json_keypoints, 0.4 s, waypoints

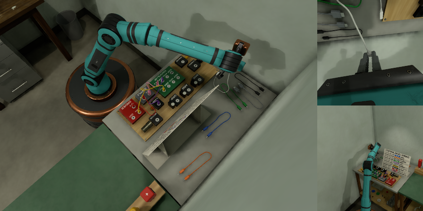R 697 667 140, -24 60 -76, -93 -37 0, 11. Camera 1059 23 1019, -39 18 -90, 55 84 -7
{"arm": {"points": [726.1, 594.6, 231.5, 711.5, 672.7, 140.2, 682.9, 661.1, 140.1]}}

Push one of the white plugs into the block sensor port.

{"arm": {"points": [721.2, 585.8, 399.7, 704.5, 657.8, 304.6, 685.8, 650.5, 304.5]}}
